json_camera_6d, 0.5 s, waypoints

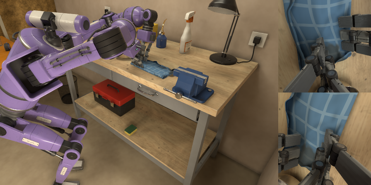R -4 -170 1133, 30 57 77, -61 73 -31, 0. L 19 -219 1175, -18 92 36, -64 16 -75, 0. Camera 1397, 0 -84 -55
{"right": {"position": [-0.004, -0.170, 1.133], "rotation": [0.739, 0.371, -0.563, -0.605, 0.732, -0.312], "gripper": 0.000}, "left": {"position": [0.019, -0.219, 1.175], "rotation": [0.746, 0.364, -0.558, -0.641, 0.164, -0.750], "gripper": 0.000}}

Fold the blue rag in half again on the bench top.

{"right": {"position": [-0.003, -0.166, 1.136], "rotation": [0.741, 0.371, -0.559, -0.605, 0.729, -0.320], "gripper": 0.000}, "left": {"position": [0.019, -0.206, 1.184], "rotation": [0.740, 0.367, -0.563, -0.647, 0.161, -0.745], "gripper": 0.000}}
